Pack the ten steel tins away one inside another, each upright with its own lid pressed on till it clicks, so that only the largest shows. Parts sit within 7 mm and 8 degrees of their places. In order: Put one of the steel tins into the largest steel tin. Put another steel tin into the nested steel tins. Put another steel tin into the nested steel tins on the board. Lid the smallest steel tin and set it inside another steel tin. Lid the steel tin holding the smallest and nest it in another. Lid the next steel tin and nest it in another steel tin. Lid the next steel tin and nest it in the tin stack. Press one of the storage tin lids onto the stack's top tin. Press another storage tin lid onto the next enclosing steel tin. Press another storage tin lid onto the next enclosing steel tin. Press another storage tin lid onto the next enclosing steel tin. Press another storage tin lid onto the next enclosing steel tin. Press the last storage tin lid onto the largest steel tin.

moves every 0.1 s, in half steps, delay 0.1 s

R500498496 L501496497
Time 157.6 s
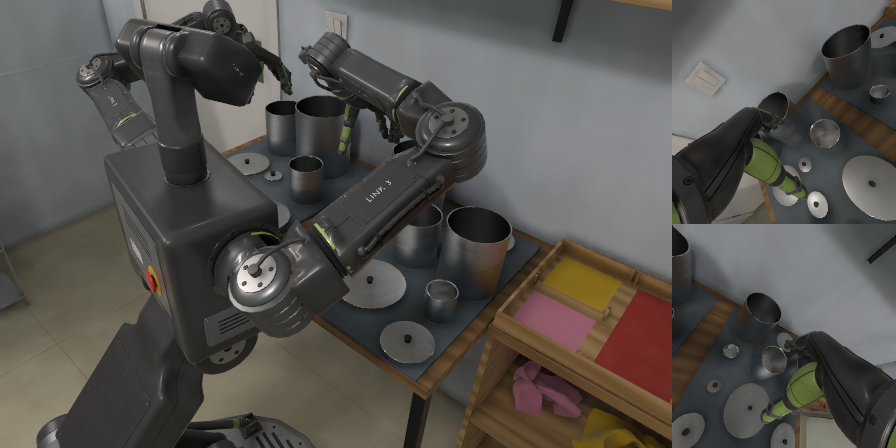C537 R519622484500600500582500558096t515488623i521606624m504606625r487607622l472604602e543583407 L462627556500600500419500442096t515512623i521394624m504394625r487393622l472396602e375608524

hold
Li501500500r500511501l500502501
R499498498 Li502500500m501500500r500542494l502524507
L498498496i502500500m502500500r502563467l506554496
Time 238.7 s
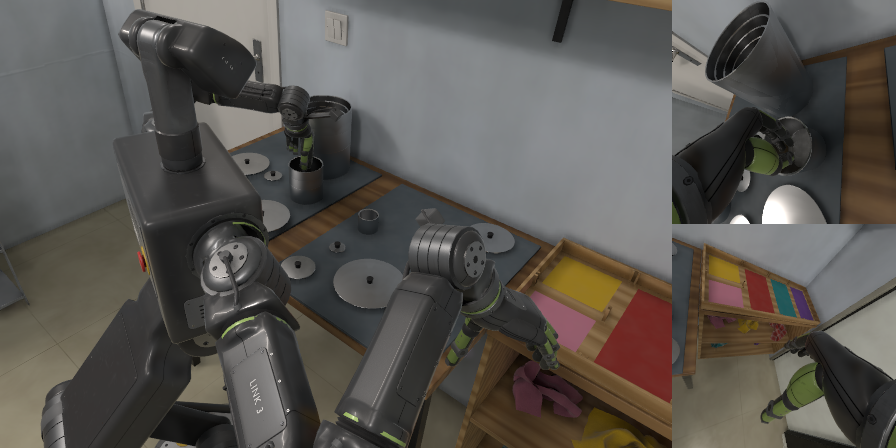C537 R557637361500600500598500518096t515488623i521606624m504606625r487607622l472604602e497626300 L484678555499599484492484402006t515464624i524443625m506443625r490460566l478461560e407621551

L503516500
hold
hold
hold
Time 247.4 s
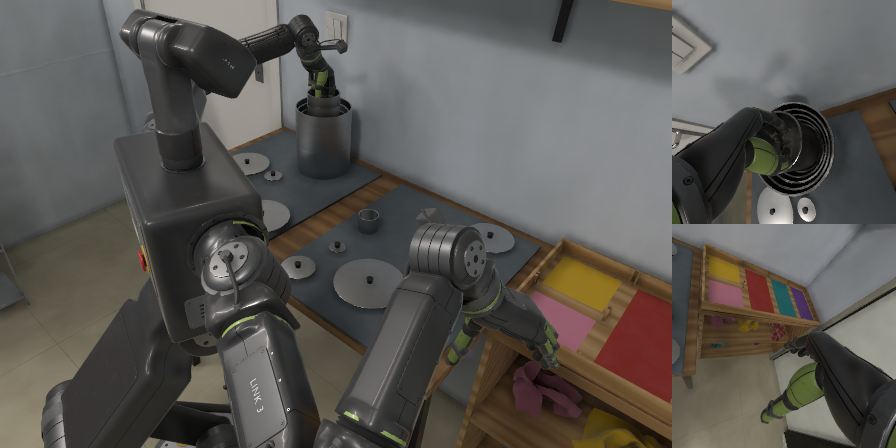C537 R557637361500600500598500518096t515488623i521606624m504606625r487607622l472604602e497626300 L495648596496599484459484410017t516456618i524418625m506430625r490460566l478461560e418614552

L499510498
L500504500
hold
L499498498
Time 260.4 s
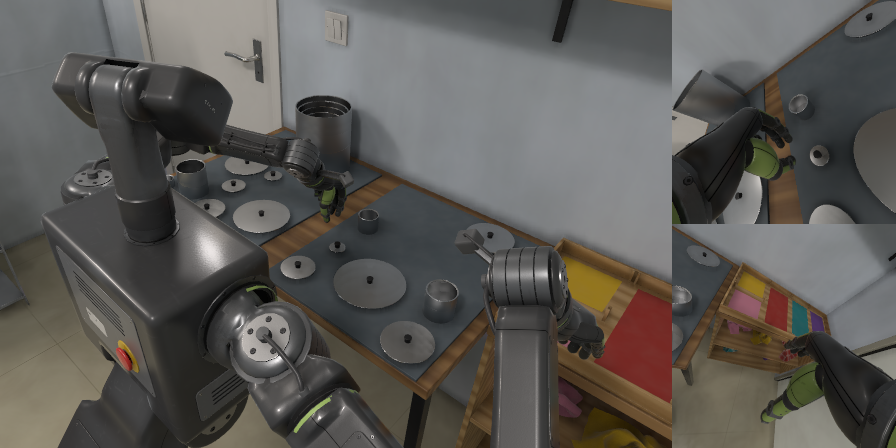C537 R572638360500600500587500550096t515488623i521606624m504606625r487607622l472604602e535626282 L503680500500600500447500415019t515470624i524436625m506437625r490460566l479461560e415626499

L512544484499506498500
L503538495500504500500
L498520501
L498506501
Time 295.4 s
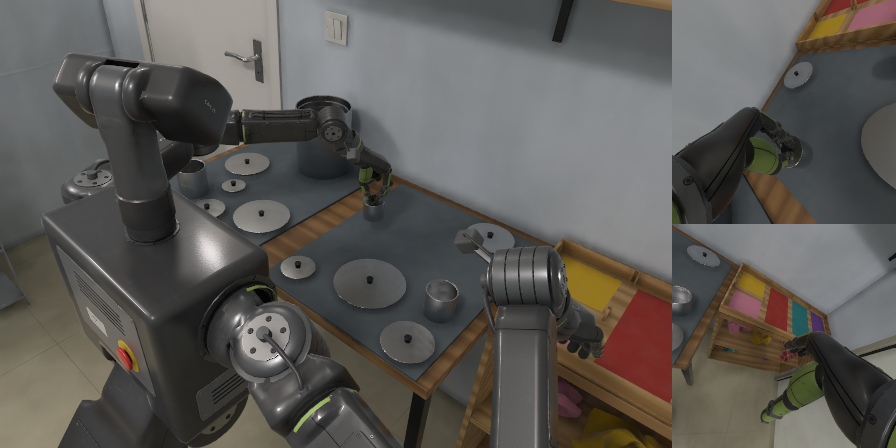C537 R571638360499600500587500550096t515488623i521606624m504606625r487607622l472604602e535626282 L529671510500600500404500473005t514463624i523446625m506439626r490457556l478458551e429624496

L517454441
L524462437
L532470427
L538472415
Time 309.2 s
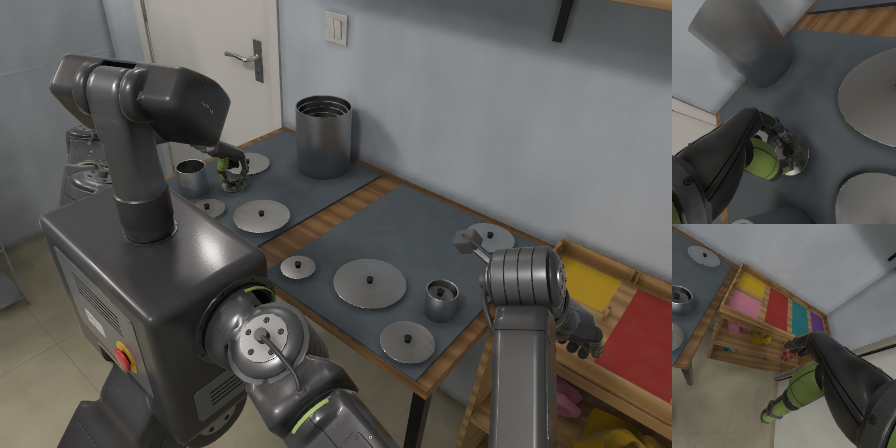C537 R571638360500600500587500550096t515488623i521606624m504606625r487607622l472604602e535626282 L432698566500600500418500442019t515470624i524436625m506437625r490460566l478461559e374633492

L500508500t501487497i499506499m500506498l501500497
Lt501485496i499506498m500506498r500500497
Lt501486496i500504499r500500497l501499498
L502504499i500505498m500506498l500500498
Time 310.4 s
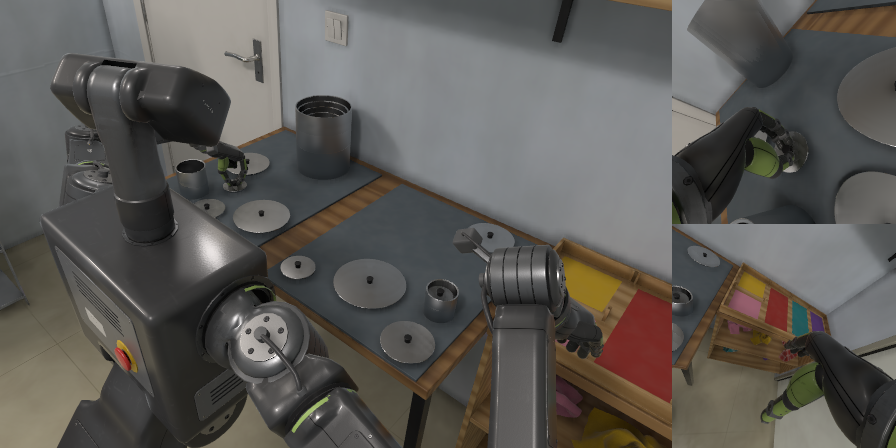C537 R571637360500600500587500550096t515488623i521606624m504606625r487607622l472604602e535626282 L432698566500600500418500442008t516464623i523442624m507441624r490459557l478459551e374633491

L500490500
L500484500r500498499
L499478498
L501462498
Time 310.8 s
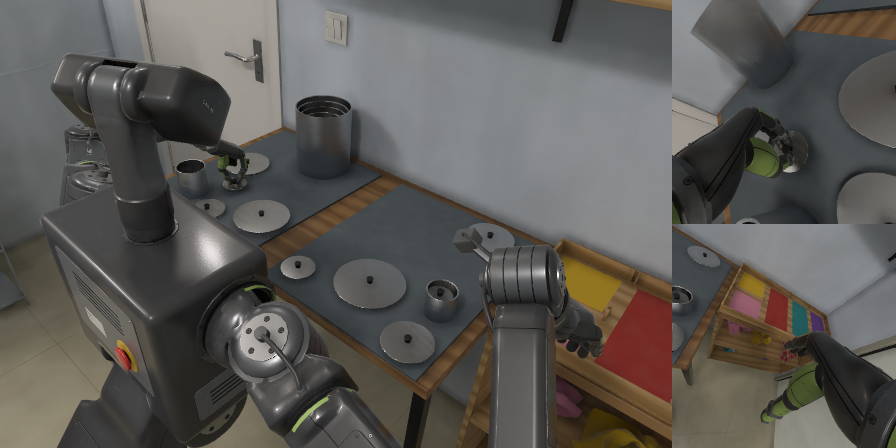C537 R571637360500600500587500550096t515488623i521606624m504606625r487607622l472604602e535626282 L432696566500600500418500442008t516464623i523441624m507441624r490458556l478458551e373632491

L503450495500502500500
L507444490500504500500
L514444482
L530450467500504500500e486476496
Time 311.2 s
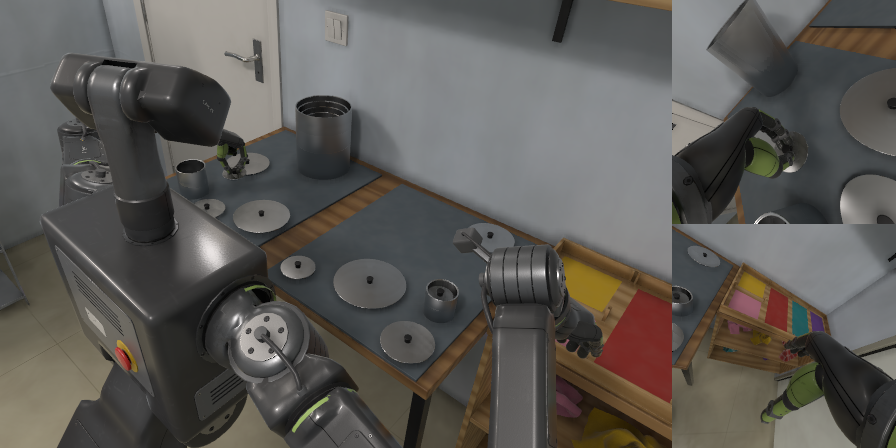C537 R571637360500600500587500550096t515488623i521606624m504606625r487607622l472604602e535626282 L433686565500600500417500444008t516464623i523441624m507441624r490457556l478458551e372629491

L547458452500506500500
L564462439500506500500
L574464430500508500500
L575460427500510500500
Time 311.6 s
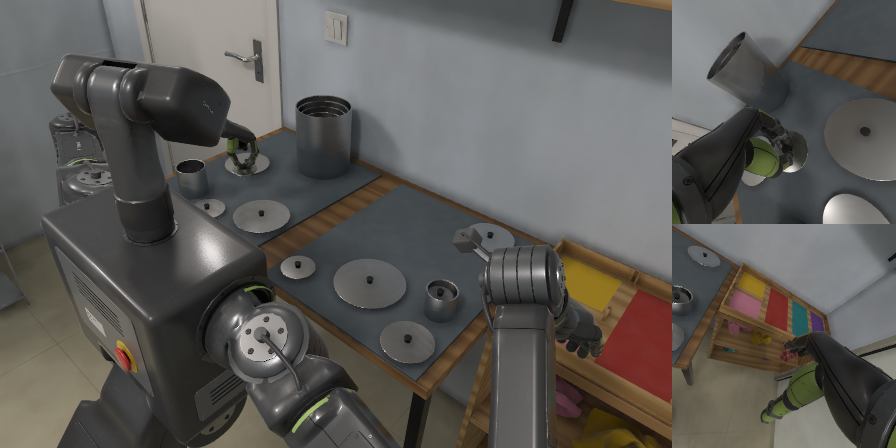C537 R571637360500600500587500550096t515488623i521606624m504606625r487607622l472604602e535626282 L444677554500600501415501447008t516464623i523441624m507441624r490457556l478458551e369625490

L571460428498510501500
L573460428498508499500
L577464425499508498500
L577470420500510500500
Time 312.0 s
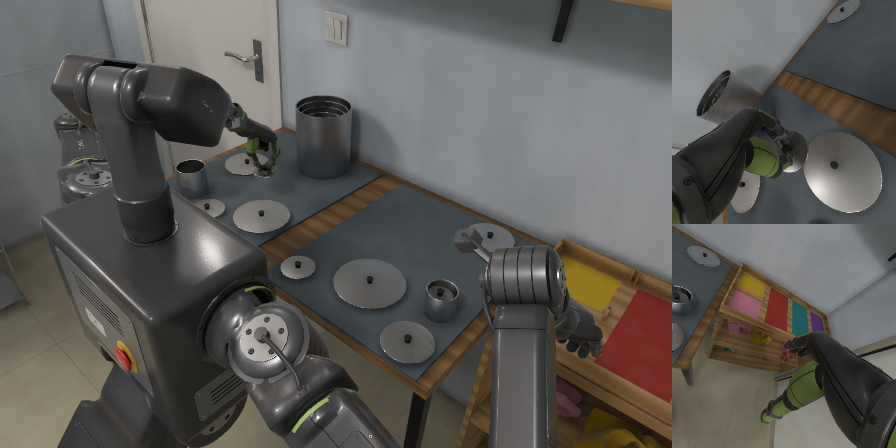C537 R571637360500600500587500550096t515488623i521606624m504606625r487607622l472604602e535626282 L462668537501600500412501453008t516464623i523441624m507441624r490457556l478458551e373624492

L579474420500512500500e540488518
L580478422500512500500m499508496
L580484424498510501500
L582490423498510501500
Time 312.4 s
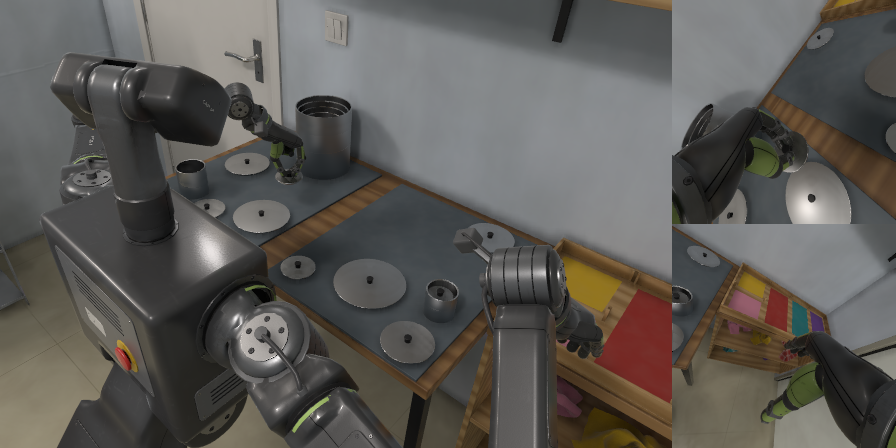C537 R571638360500600500587500550096t515488623i521606624m504606625r487607622l472604602e535626282 L477664522500600501408500460008t516464623i523442624m506441624r490457556l478458551e380622495

L586494422500512500500
L584494423499512498500
L582490423499510498500e580494511
L581488426500510500500e581490507
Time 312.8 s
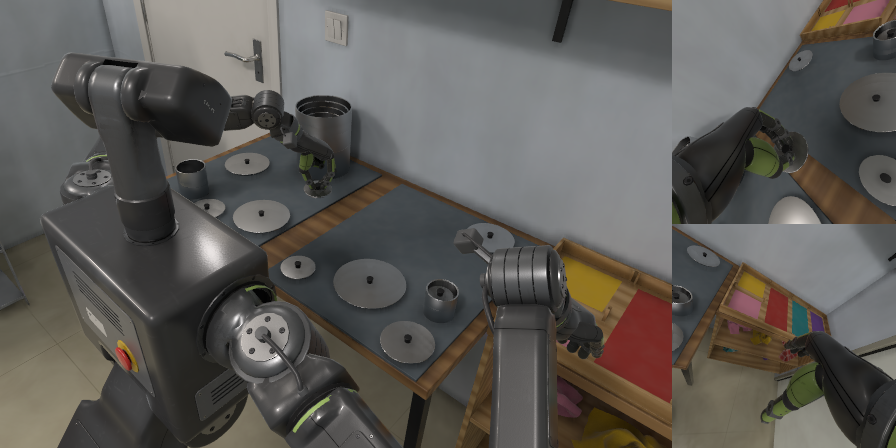C537 R571638360500600500587500550096t515488623i521606624m504606625r487607622l472604602e535626282 L496663506500600500405500467007t516464623i523442624m506442624r490457556l478458551e395623499

L579486426500510500500e586488503
L576488423499510498500
L574494421499510498500
L574494423502510499500
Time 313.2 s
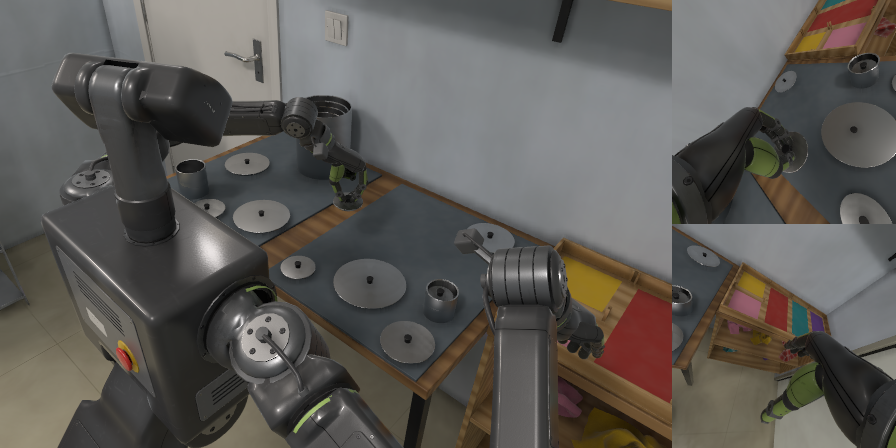C537 R571638360500600500587500550096t515488623i521606624m504606625r487607622l472604602e535626282 L515660487500600500403500475007t516464623i523442624m506442624r490457556l478458551e417621499

L574494423500510500500
L576494421499510498500e589492475
L577496420499510498500e589492469
L577498425501508498500e589494461
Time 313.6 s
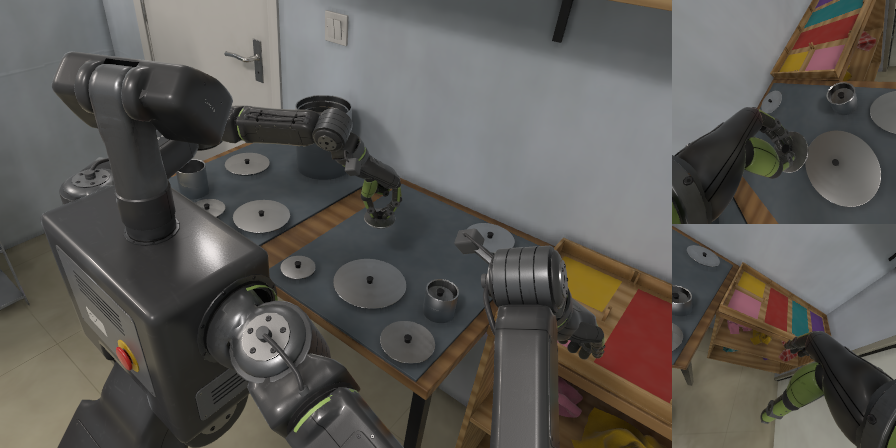C537 R572638360500600500587500550096t515488623i521606624m504606625r487607622l472604602e535625282 L533660471500600500402500483007t516464623i523442624m506442624r490457556l478458551e437620494

L571502428502508499500e582500459
L563502435500506500500e573500457
L557502445499504498500e563500460
L550518455499504498500e554510462
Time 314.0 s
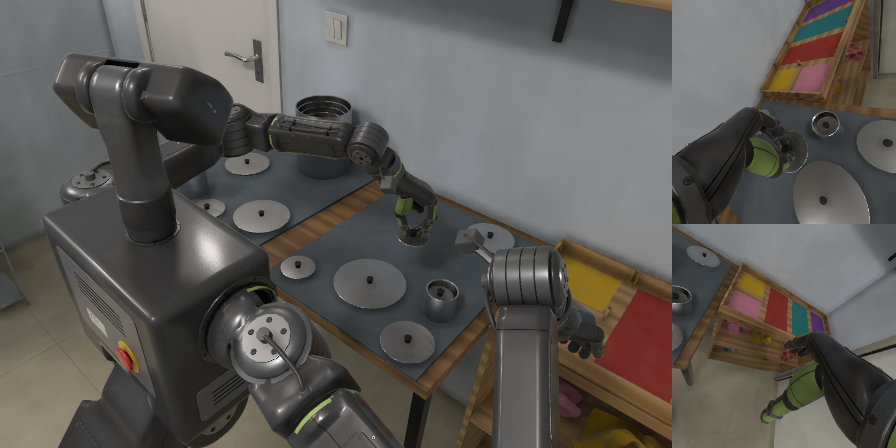C537 R572638360499600500587500550096t515488623i521606624m504606625r487607622l472604602e535626282 L547661457500600500401500487007t516464623i523442624m506442624r490457556l478458551e453620485

L545522460499504498500e548510464
L545534459500504500500
L546536456
L537540461501502498500t499488496
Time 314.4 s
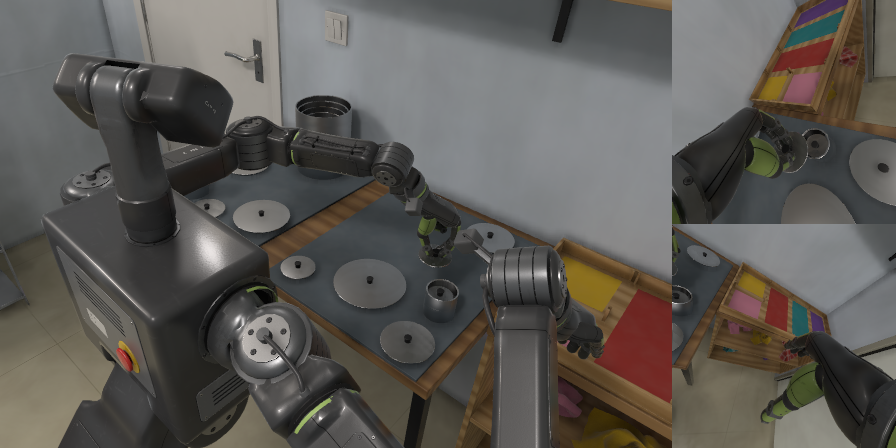C537 R571638360500600500587500550096t515488623i521606624m504606625r487607622l472604602e535626282 L558668448499600500401499490007t516464623i523442624m506442624r490457556l478458551e463623476

L524542473
L513538486
L503534497
L498518501
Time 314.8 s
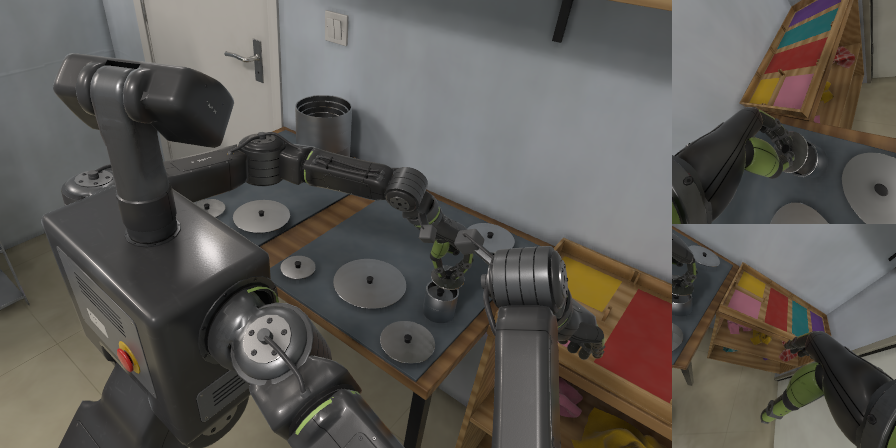C537 R571638360500600500587500550096t515488623i521606624m504606625r487607622l472604602e535626282 L562676444500600500400500490007t516464623i523442624m506442624r490457556l478458551e467627472

hold
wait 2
L498498501
hold
hold
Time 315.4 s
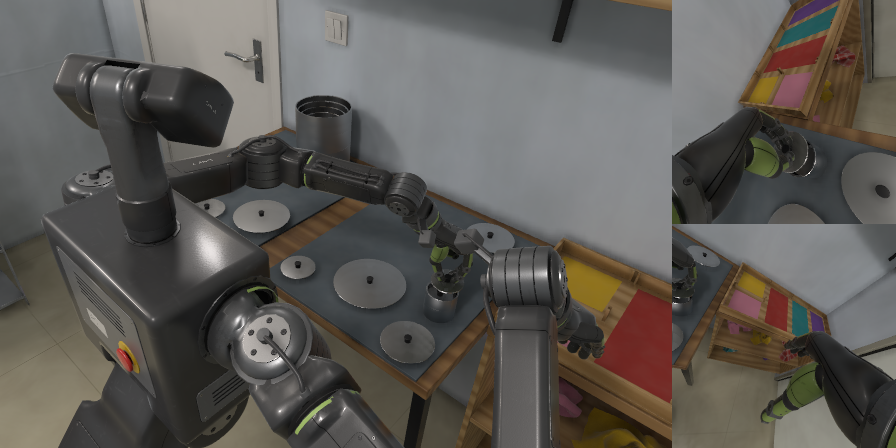C537 R571638360500600500587500550096t515488623i521606624m504606625r487607622l472604602e535626282 L562678444500600500400500490007t516464623i523442624m506442624r490457556l478458551e467628472

hold
hold
hold
L494496500
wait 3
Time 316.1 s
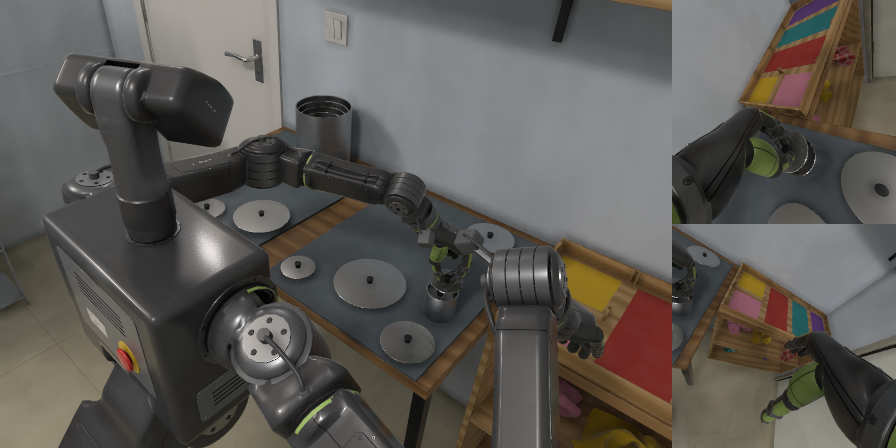C537 R571638360500600500587500550096t515488623i521606624m504606625r487607622l472604602e535626282 L562678444500600500400500490007t516464623i523442624m506442624r490457556l478458551e466628472

L491502498
L484508496
L484512496
L491510498
L496508499
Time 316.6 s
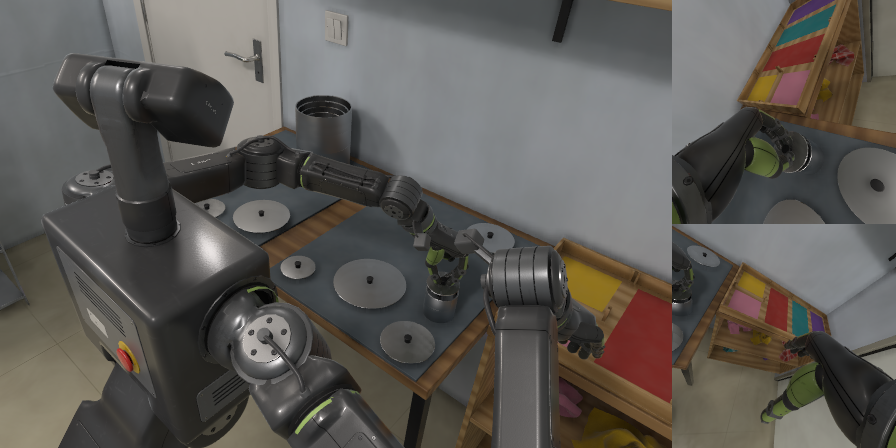C537 R571638360499600500587500550096t515488623i521606624m504606625r487607622l472604602e535626282 L560679443500600500400501490007t516464623i523442624m506442624r490457556l478458551e465629473

L498506499
L499506498
L499508498
L498510501
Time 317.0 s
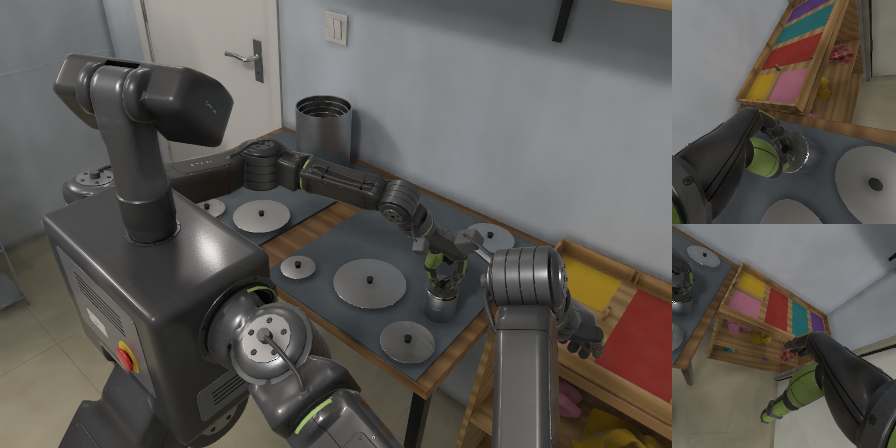C537 R571638360500600500587500550096t515488623i521606624m504606625r487607622l472604602e535626282 L560681443500600500400500490007t516464623i523442624m506442624r490457556l478458551e465631473

L498510501
hold
hold
hold
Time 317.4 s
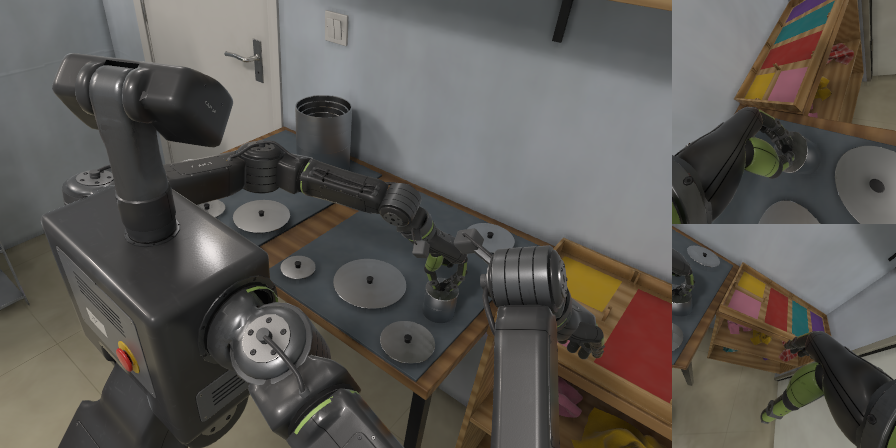C537 R571638360500600500587500550096t515488623i521606624m504606625r487607622l472604602e535626282 L560683443501600500400501490007t516464623i523442624m506441624r490457556l478458551e465632473

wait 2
L496506499
L496510499t500487496m500509496
L496514499e503500497
L495518497
L495518497
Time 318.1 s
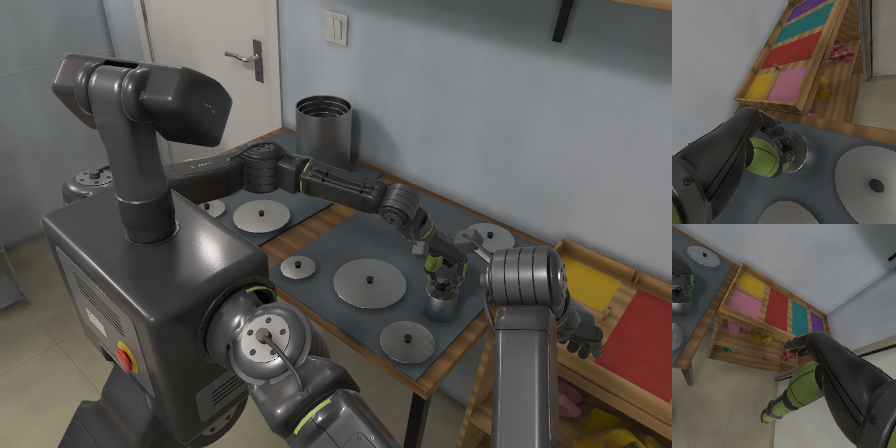C537 R571638360500600500587500550096t515488623i521606624m504606625r487607622l472604602e535626282 L560683443501600500400501490007t516463623i523441624m506441624r490457556l478458551e465631473

L495520497
Lt501486495i499506498m499508497
hold
L496516499
L496510501
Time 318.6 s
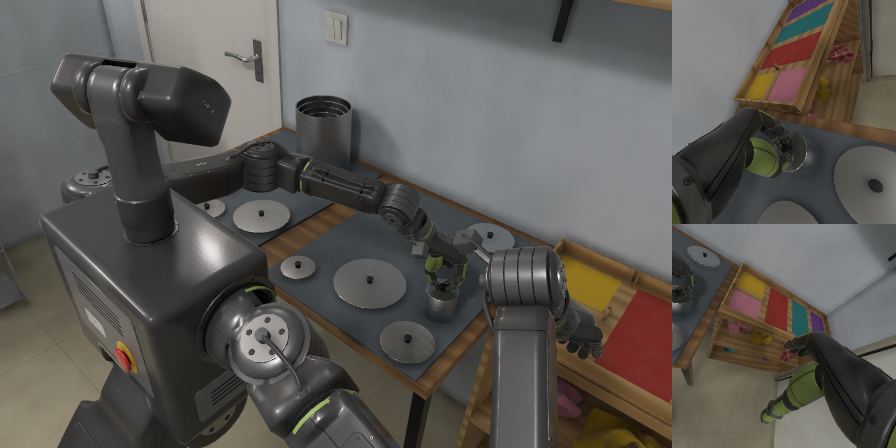C537 R571638360500600500587500550096t515488623i521606624m504606625r487607622l472604602e535626282 L560683443501600500400501490007t515463623i523441624m505440625r490457556l478458551e466631473

L496504501
L496498501
L496494499
L496490499
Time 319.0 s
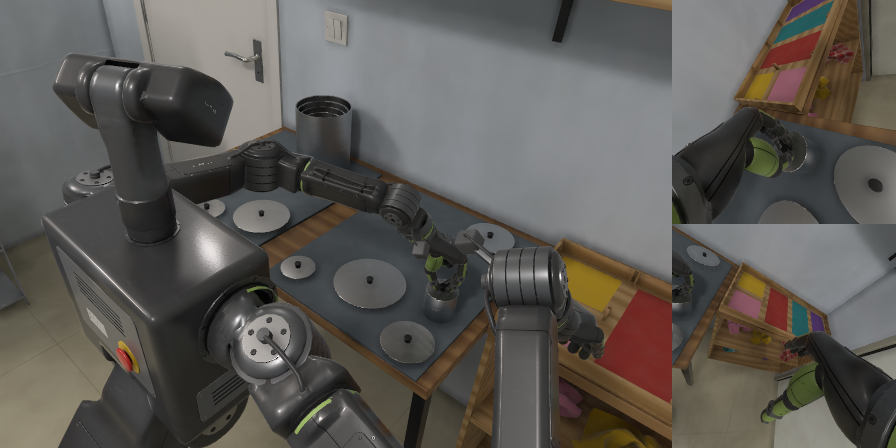C537 R572638360499600500587500550096t515488623i521606624m504606625r487607622l472604602e535626282 L560683443500600500400500490007t515463623i523441624m505440625r490457556l478458551e465631473

L498482499
L498476499
L498466501
L499456502
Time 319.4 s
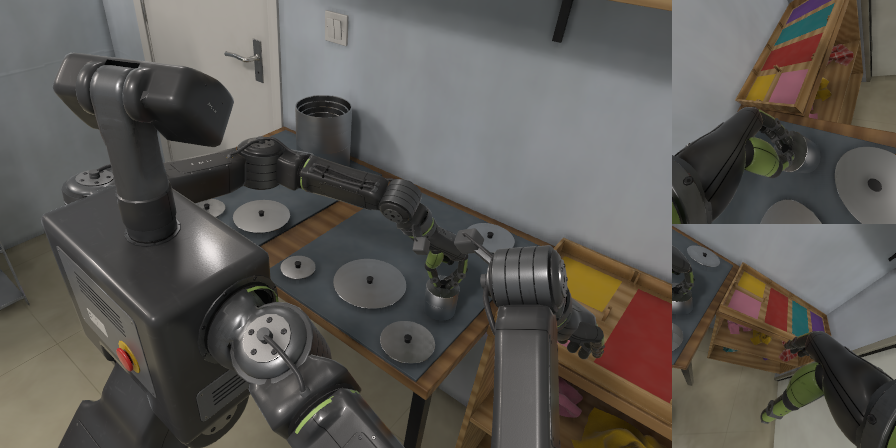C537 R571638360500600500587500550096t515488623i521606624m504606625r487607622l472604602e535626282 L560680443500600500400500490007t516463623i523441624m505441625r490457556l478458551e465630473

L497448503
L493448504
L481452514
L467460524e475476528
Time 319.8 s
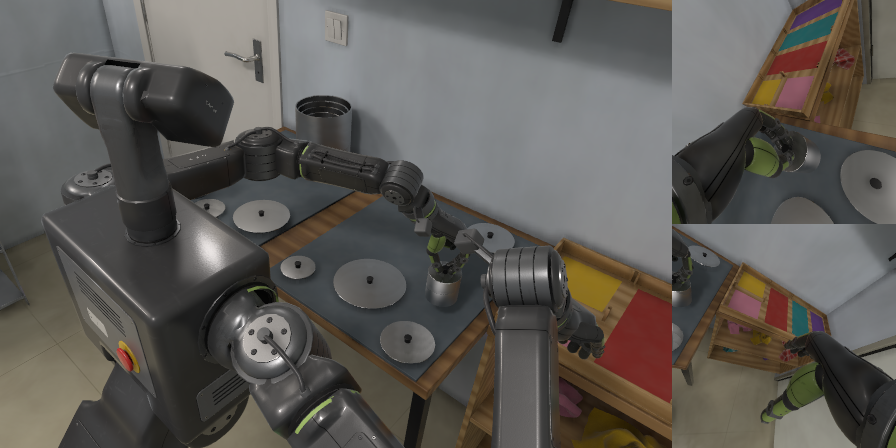C537 R571638360499600500587500550096t515488623i521606624m504606625r487607622l472604602e535626282 L559670444501600500400501490007t516463623i523441624m505441625r490457556l478458551e465625474

L451466534e463476539
L441468541
L432466548
L424470554
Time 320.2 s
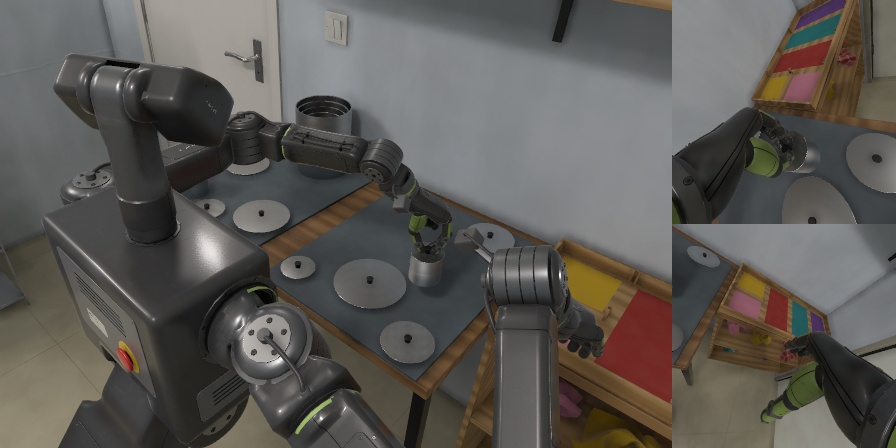C537 R571638360500600500587500550096t515488623i521606624m504606625r487607622l472604602e535626283 L549663451501600501400501490007t516463623i523441624m505441625r490457556l478458551e457621482

L418468562
L413466568
L411464566t499487495m500507497e409482540
Re497498497 L409464563
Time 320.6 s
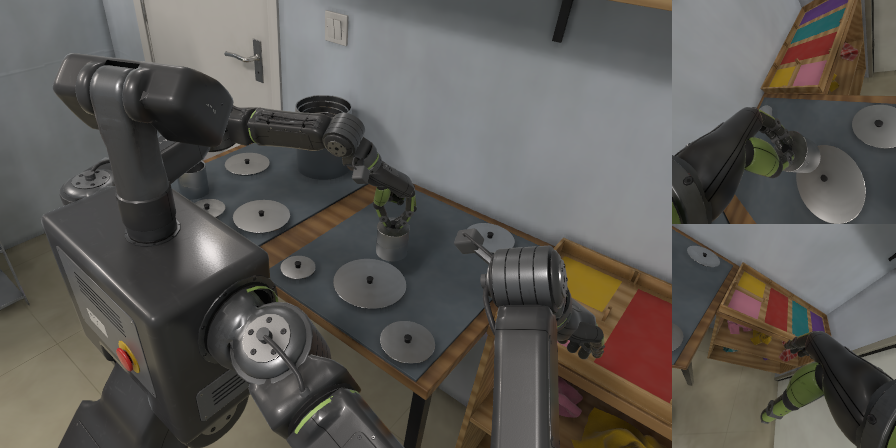C537 R571638360499600500587500550096t515488623i521606624m504606625r487607622l472604602e535626282 L532657465501600501400501490007t516463623i523441624m505441625r490457556l478458551e440619492

L411466560
L414468563
L412480566
L411482568
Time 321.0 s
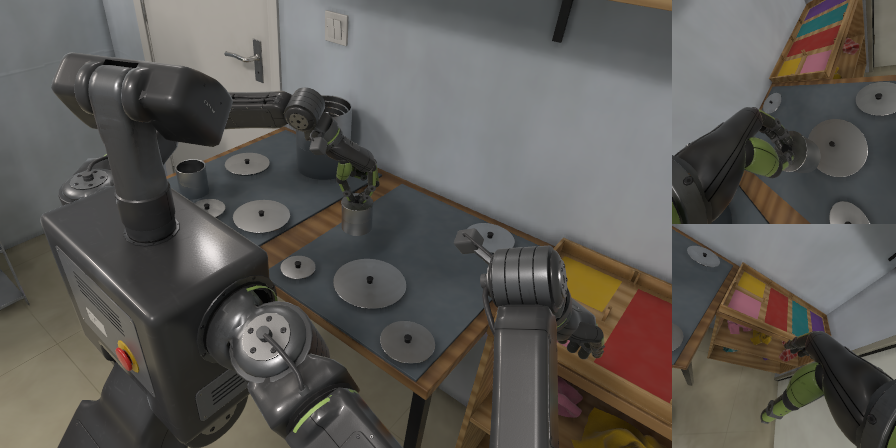C537 R571638360500600500587500550096t515488623i521606624m504606625r487607622l472604602e535626282 L513650478501600501400501490007t515463623i523441624m505441625r490457556l478458551e419616498

L411488566
L410490564
L412490566
L415488569
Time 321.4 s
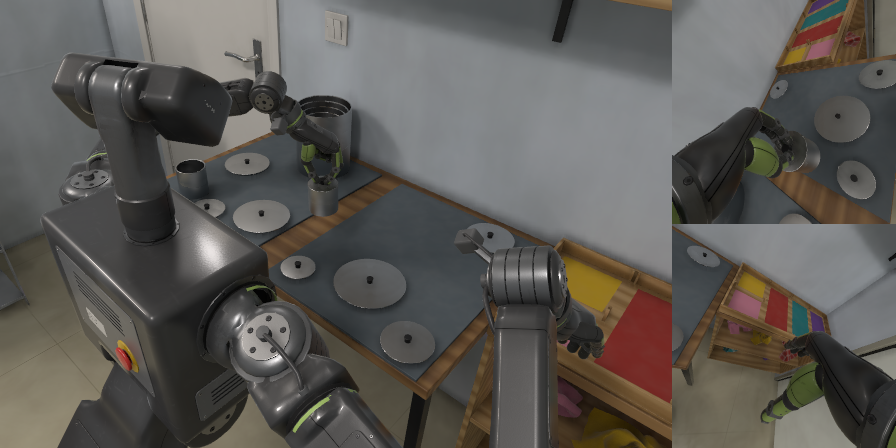C537 R571638360499600500587500550096t515488623i521606624m504606625r487607622l472604602e535626282 L494648492501600500400501490007t515463623i523441624m505441625r490457556l478458551e399618499

L415490569
L412492566e426500479
L412494566e429496476
L411494566
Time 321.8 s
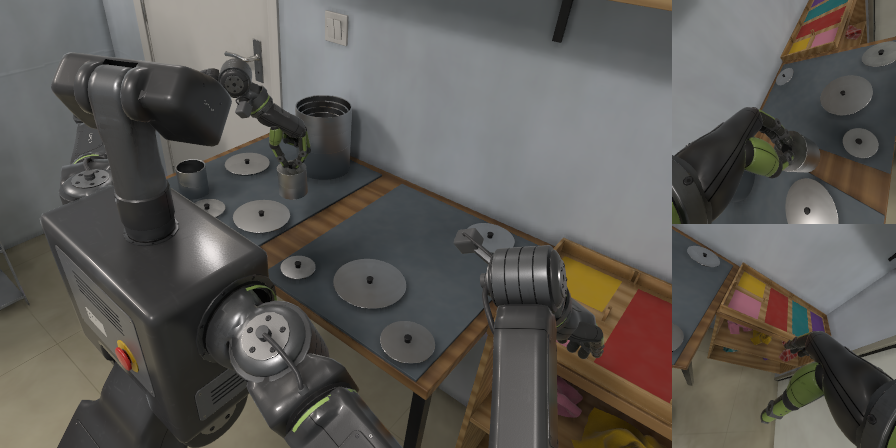C537 R571638360500600500587500550096t515488623i521606624m504606625r487607622l472604602e535626282 L476647507501600500400501490007t515463623i523441624m505441625r490457556l478458551e382619495

L410494564
L409494561
L409496561
L408496563
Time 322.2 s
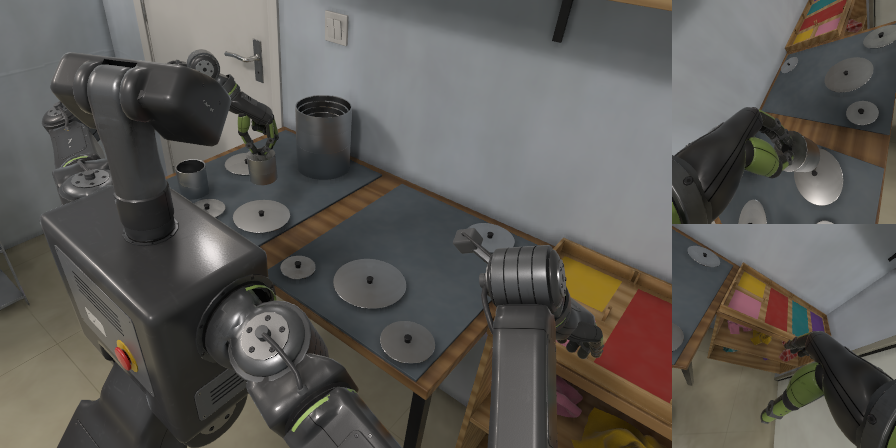C537 R571638360500600500587500550096t515488623i521606624m504606625r487607622l472604602e535626282 L456646520501600500400501490007t515463623i523441624m505441625r490457556l478458551e369620490

L410498564
L414498563
L416496565
L415496567
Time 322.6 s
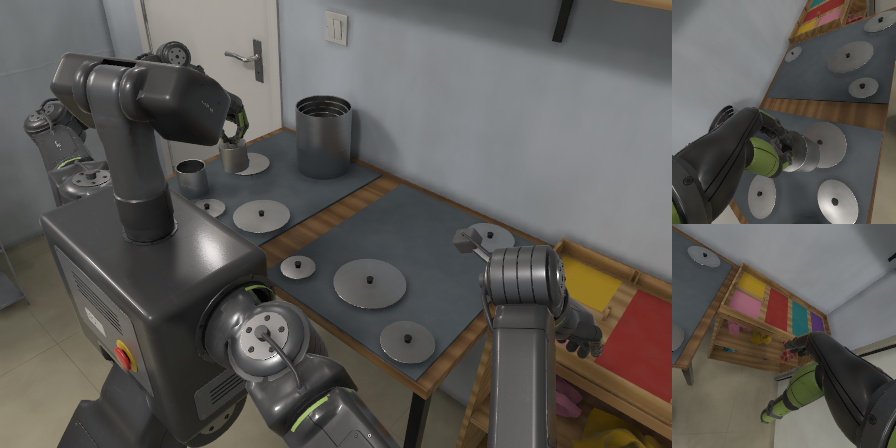C537 R571637360500600500587500550096t515488623i521606624m504606625r487607622l472604602e535626282 L437646534501600500400501490007t515463623i523441624m505441625r490457556l478458551e362620485

L416498563
L419500558
L429500551
L441498543
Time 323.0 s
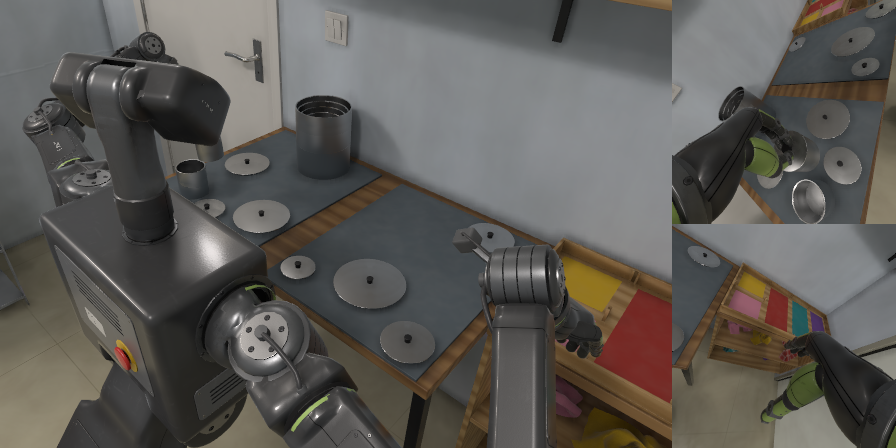C537 R571637360500600500587500550096t515488623i521606624m504606625r487607622l472604602e535626282 L419646547501600500400501490007t515463623i523441624m505441625r490457556l478458551e361620485

L450502537501500502500
L455510533e517494508
L459518532e517496510
L462524529e519500509
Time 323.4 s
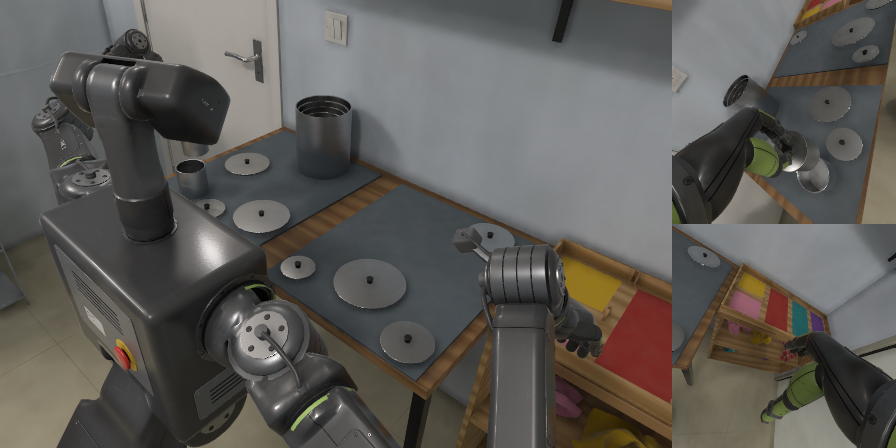C537 R571637360500600500587500550096t515488623i521606624m504606625r487607622l472604602e535626282 L408648555501600500400501490007t515463623i523441624m505441625r490457556l478458551e365620487

L472534520e512504505
L482534509
L492532502
L498526499
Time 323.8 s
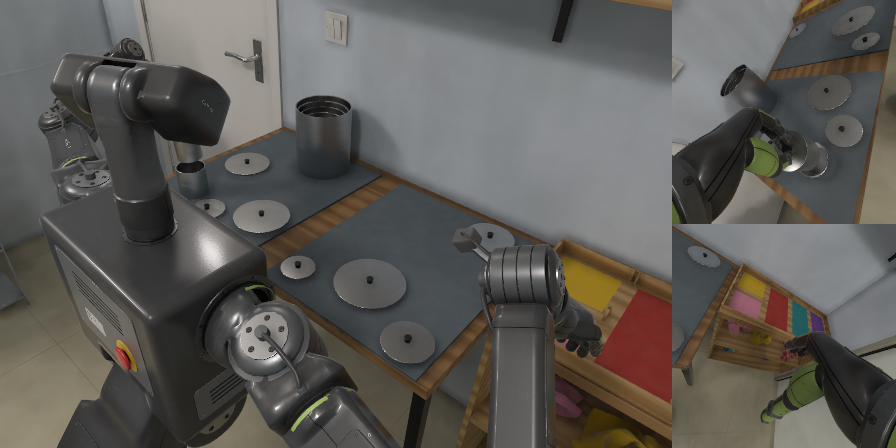C537 R571637360500600500587500550096t515488623i521606624m504606625r487607622l472604602e535626282 L403656559500600500400500490007t515463623i523441624m505441625r490457556l478458551e367620489

L501514498
hold
hold
hold
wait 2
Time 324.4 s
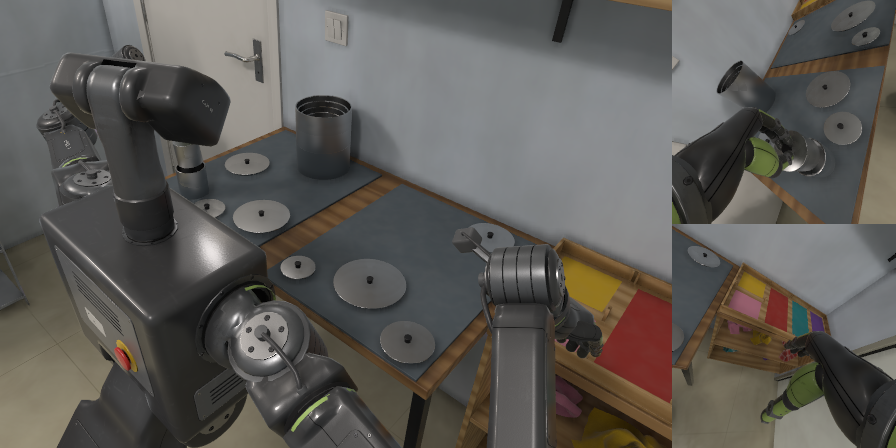C537 R571637360500600500587500550096t515488623i521606624m504606625r487607622l472604602e535626282 L402659559500600500400500490007t515463623i523441624m505441625r490457556l478458551e366621488

L501496498
L503496497
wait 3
L504500499499500504500
L506502498500500508500
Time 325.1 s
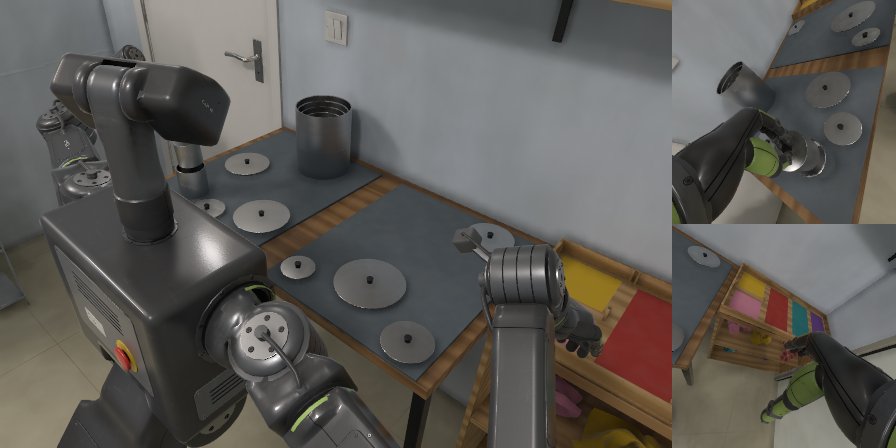C537 R571637360500600500587500550096t515488623i521606624m504606625r487607622l472604602e535626282 L403659559500600500400500490007t515463623i523441624m505441625r490457556l478458551e366621488

L506506498500500508500
L504510499500500506500
L504512499
L501510498
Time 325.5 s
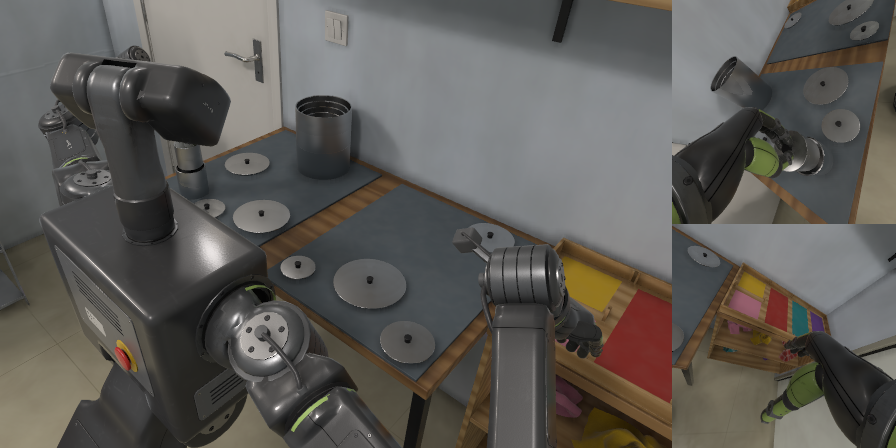C537 R571637360500600500587500550096t515488623i521606624m504606625r487607622l472604602e535626282 L403661559495600500401495490007t515463623i523441624m505441625r490457556l478458551e367621489

L501510498
L500508500
L500504500
hold
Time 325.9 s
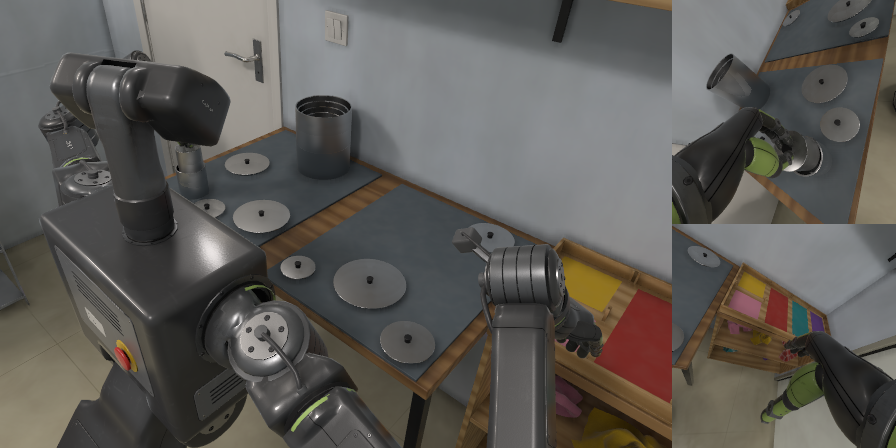C537 R571637360500600500587500550096t515488623i521606624m504606625r487607622l472604602e535626282 L404663559495600500401495490007t515463623i523441624m505441625r490457556l478458551e367622489

hold
hold
hold
L500514500501500502500m501508496
L500534500
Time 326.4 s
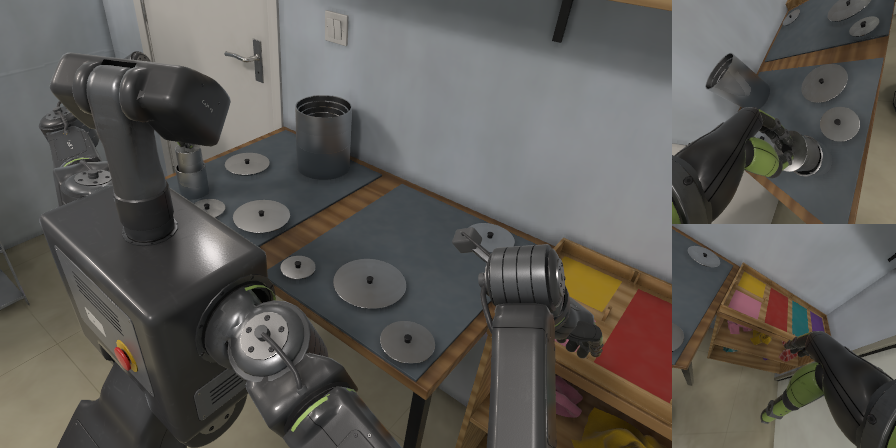C537 R571637360500600500587500550096t515488623i521606624m504606625r487607622l472604602e535626282 L404664559495600500401495490007t515463623i523442624m505441625r490457556l478458551e367622489

L502550499501500502500
L502556499
L500554500
L499546498
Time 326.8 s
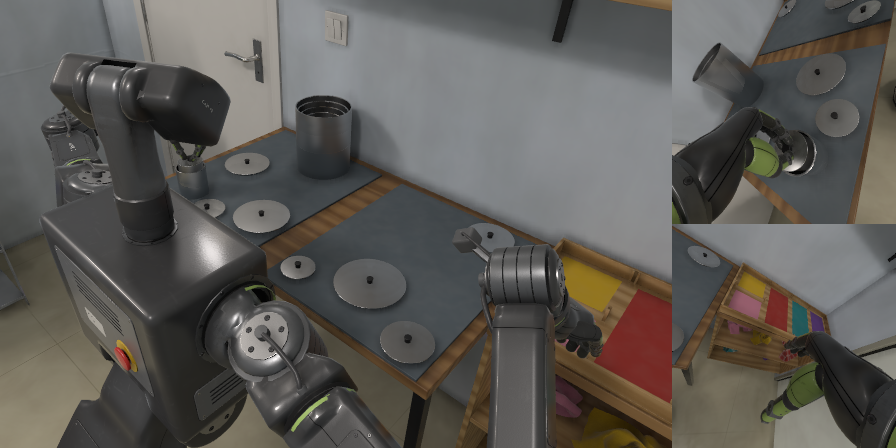C537 R571637360500600500587500550096t515488623i521606624m504606625r487607622l472604602e535626282 L404675560493600500401493490007t515463623i523442624m507440625r490457556l478458551e367625489

L501532498
L501520498
L499510498
L499502498
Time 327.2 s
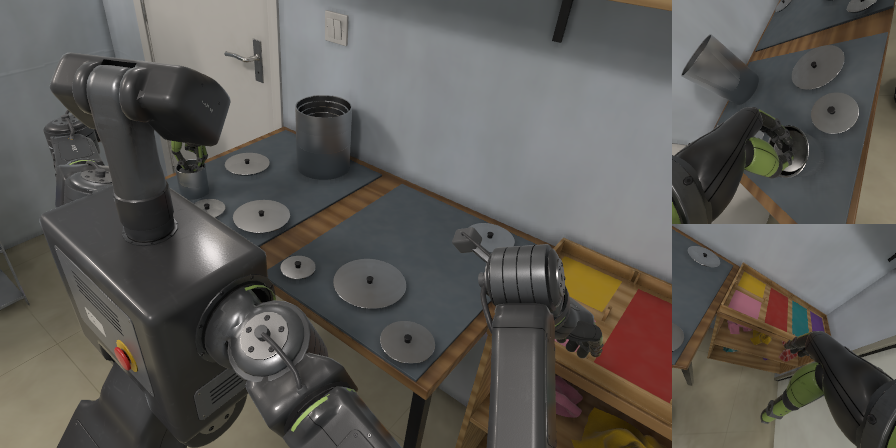C537 R571637360500600500587500550096t515488623i521606624m504606625r487607622l472604602e535626282 L404682559494600500401494490007t515463623i523442624m507441624r490457556l478458551e367627489

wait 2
L499502498t500493498i500502500m500504499
L501500498t501500500i500500501m500501500
Lt500501500i500498500m500499500
Li500498500
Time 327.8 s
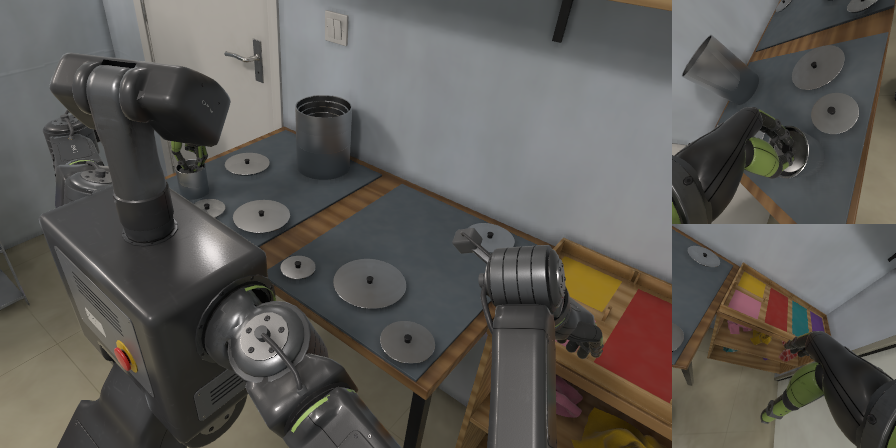C537 R571637360500600500587500550096t515488623i521606624m504606625r487607622l472604602e535626282 L404682559494600500401494490009t515465623i523442624m506440625r490457556l478458551e367627488

L501500498
L503496497i500499500
L501488498
L499478498
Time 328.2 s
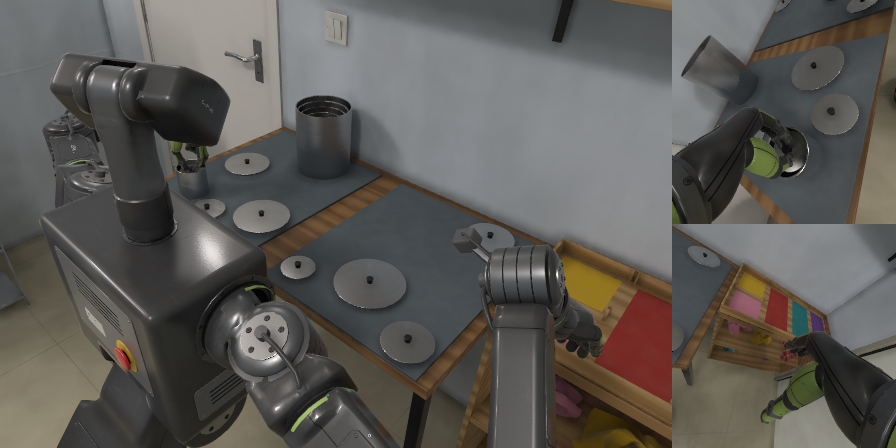C537 R571637360500600500587500550096t515488623i521606624m504606625r487607622l472604602e535626282 L404682559493600500401493490011t515465623i524440624m506439625r490457556l478458551e367627488

L498468501
L498464501t500501500m500499500r500501502l500501501
L502468499t500503501i500499501r500503503l501502503
L501476498i500498501r500502506l501502506
